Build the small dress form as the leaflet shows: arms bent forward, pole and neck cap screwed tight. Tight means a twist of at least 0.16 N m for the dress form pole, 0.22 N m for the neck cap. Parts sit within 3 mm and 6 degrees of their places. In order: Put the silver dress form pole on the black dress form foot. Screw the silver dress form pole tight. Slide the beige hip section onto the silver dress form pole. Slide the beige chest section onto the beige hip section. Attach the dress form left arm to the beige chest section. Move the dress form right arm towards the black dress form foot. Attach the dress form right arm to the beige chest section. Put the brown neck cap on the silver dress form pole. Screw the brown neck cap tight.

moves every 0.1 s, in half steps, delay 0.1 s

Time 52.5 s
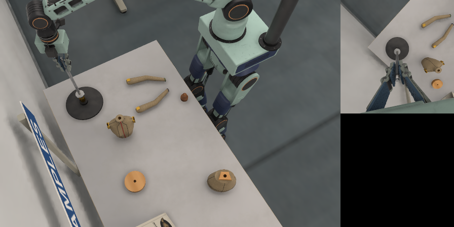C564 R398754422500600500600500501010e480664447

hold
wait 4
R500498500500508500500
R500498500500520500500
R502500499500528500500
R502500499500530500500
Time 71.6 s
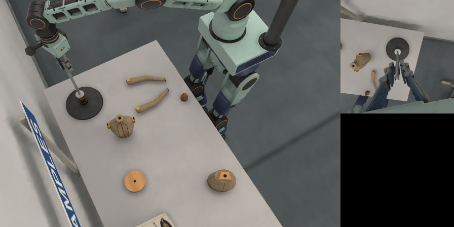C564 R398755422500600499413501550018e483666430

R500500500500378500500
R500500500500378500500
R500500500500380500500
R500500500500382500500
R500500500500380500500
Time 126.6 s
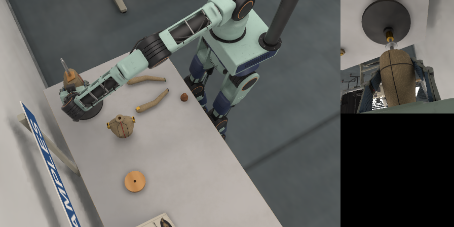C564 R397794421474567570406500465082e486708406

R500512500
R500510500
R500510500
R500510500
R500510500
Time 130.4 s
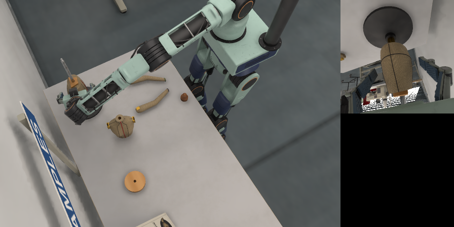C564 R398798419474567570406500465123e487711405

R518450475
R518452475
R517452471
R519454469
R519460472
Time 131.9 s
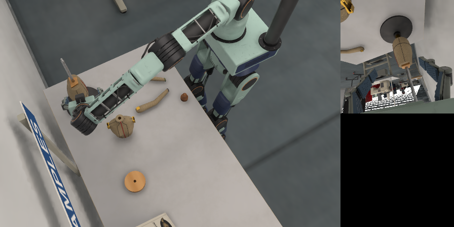C564 R413778401475565572406500467123e498695394

R566498442506504501500
R570498441507504502500
R570498441507506502500
R566504442506506501500
R564514443504504502500
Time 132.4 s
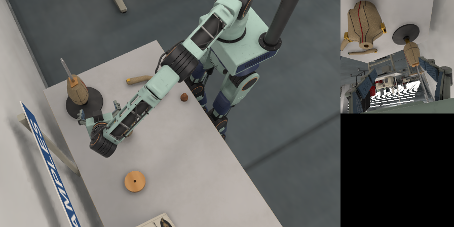C564 R431777385476561576404500470123e507699386

R564528448504504502500
R556540452
R541550459503502500500
R530552470502502499500e488638530
R518534491e485608530
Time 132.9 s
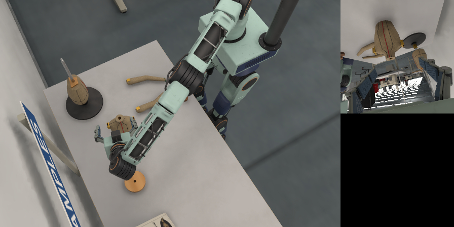C564 R447784371477558578404499473123e512716383

R508514501e491548515
hold
hold
hold
R498502501
R500514500e500512500
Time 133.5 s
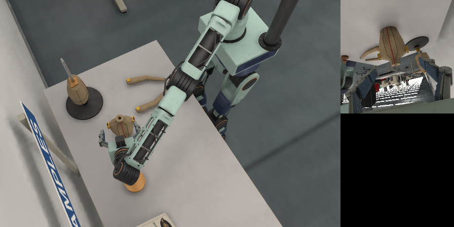C564 R449789370478558579404500474123e510730387

R500530500e500528500
R500544500e502536499
R500552500e503538497
R499548498e502542499
R499546498e500546500
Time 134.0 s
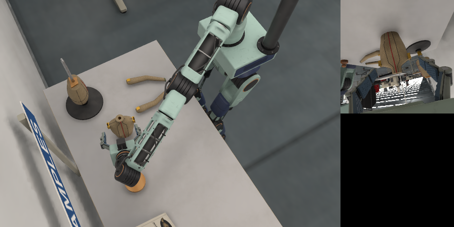C564 R449798370478558579404500474123e510737387

R499544498e500546500
R500546500e500544500
R500546500e500544500
R500544500e500546500
R499532498e498548501
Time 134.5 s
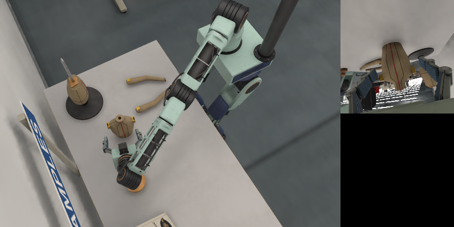C564 R449811370478558579404500473123e510749387

R499518498e497534503
hold
hold
hold
hold
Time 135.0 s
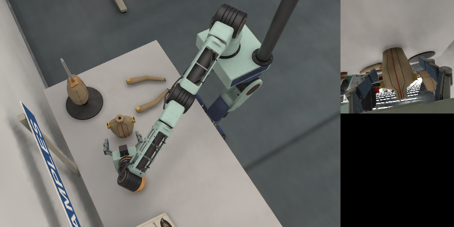C564 R449815370478558579404500474123e510756387

hold
R498504504500500500492e507464484
R502508512e513428471
R505510522501500502500e519420472
R505518529
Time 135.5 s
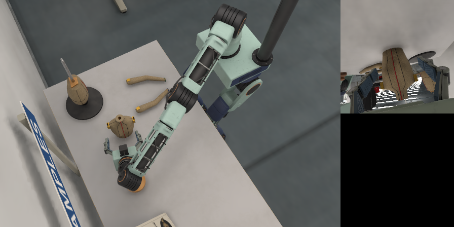C564 R449816371478557579403500474114e512749385

R501520536500500500500
R497516538
R496514537
R494508531
R492506525
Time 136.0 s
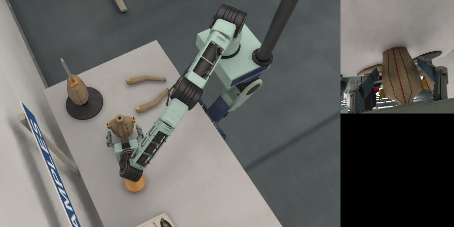C564 R449820381478557579404500474115e514735382

R492504519
R498502510
hold
hold
hold
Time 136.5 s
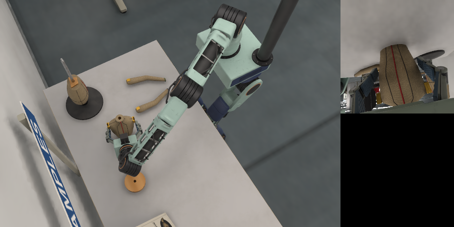C564 R448821385478557579404500474115e514732382

R500500500500500500465
hold
hold
hold
hold
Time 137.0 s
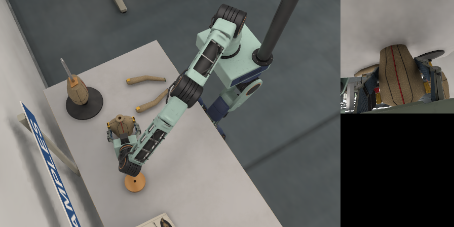C564 R448821385478557579404500474102e514732382

hold
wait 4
R501484502
R503464500
R502440499
R500422500
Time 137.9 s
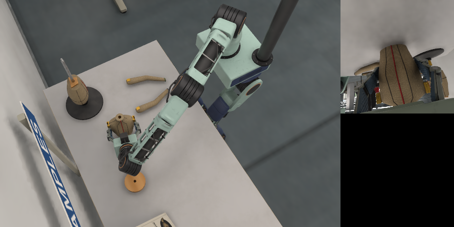C564 R448818385478557579404500474101e515729382

R496408498502500499500
R493400498502496499500
R491400502501490502500
R489402506501484502500
R486406511502478499500
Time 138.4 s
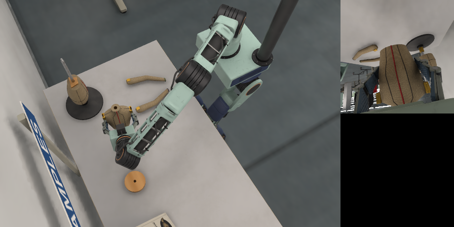C564 R447794385475557578405500470101e519709383

R480408516502474499500
R475408523500470500500
R475414526500468500500
R477420526501468502500
R480426524501468502500e532422552
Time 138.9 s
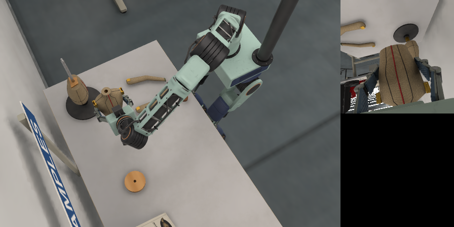C564 R441769390456558569416500446101e529684391

R481428521500468500500
R479428522500468500500
R479432522501470502500
R478436520501468502500
R478436520500468500500
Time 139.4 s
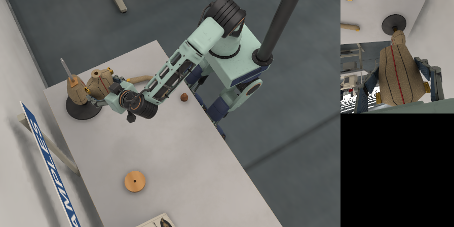C564 R436750396437557552436500423101e538664406

R476436522500468500500
R475440523500468500500
R473446524500468500500
R472448525500468500500
R472452525500468500500
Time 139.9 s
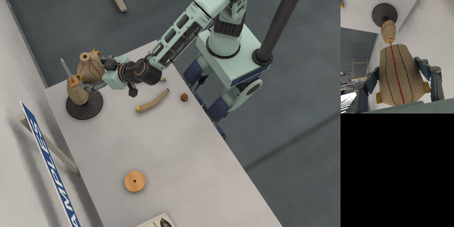C564 R428733403423557529465500406101e544650431

R467458526500468500500
R465462526500468500500
R464470529500466500500
R462478533500466500500
R458488537500468500500
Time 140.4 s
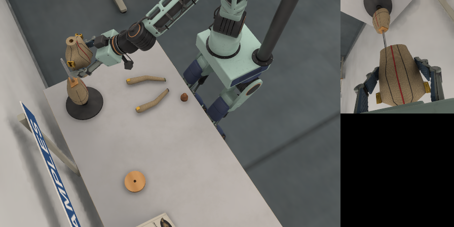C564 R420723409418557506492500400101e546646444

R455494534500470500500
R466496525498478501500
R481494515498486501500
R488496510500490500500
R488498510500492500500
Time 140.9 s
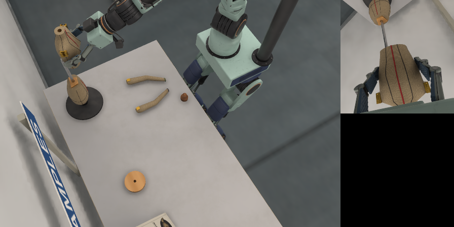C564 R411722416419557487516500401101e544645450

R486500511500492500500
R488500510500490500500
R489498512500490500500
R486498511501492502500
R483500508501490502500
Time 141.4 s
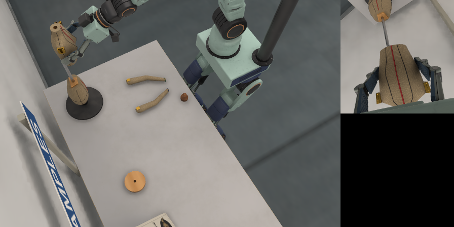C564 R407722419420557480524500403101e540645455

R481504508500490500500
R480502514500490500500e474504534
R482502512500490500500e475506533
R478504505500490500500e471508528
R470512504
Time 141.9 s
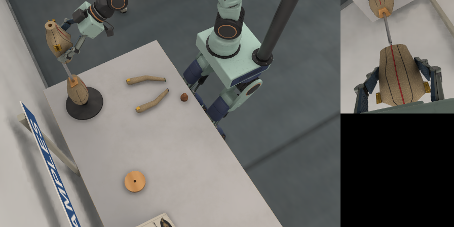C564 R402722422422557474532500405101e534646463

R473514501
R486508499
hold
R501498502
hold
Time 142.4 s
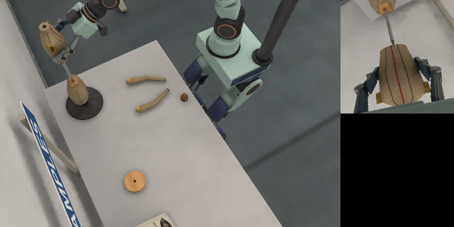C564 R397724422423557472535500406101e528648465

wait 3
R500500500
hold
R500504497
R502506496
R502508496
R502506496
